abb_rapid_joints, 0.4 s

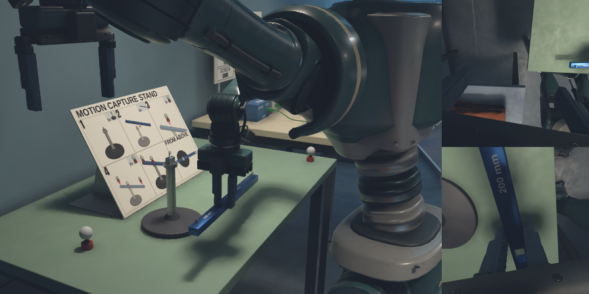R joints 85 3 -107 107 -101 75 3, 299 56 100, 0 0 -100, -97 -23 0, 21. L joints 25 111 -3 117 118 -101 24, 295 414 388, 0 0 -100, 0 -100 0, 110. Torso joints 445. Base. Camera -262 786 507, 59 -75 -29, -79 -62 0
T_ROB_R: MoveAbsJ [84.7,3.5,-106.6,107.2,-100.6,75.4,2.6], vmax, fine, tool0;
T_ROB_R: g_MoveTo 21.3;
T_ROB_L: MoveAbsJ [24.8,110.9,-2.6,116.7,118.0,-101.2,24.4], vmax, fine, tool0;
T_ROB_L: g_MoveTo 110.0;
Set_torso [445.4];
Set_base [0.0,0.0,0.0];

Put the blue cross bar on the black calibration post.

T_ROB_R: MoveAbsJ [92.7,7.9,-97.6,100.3,-88.6,82.4,-9.4], vmax, fine, tool0;
T_ROB_R: g_MoveTo 11.5;
Set_base [0.0,-0.1,0.0];
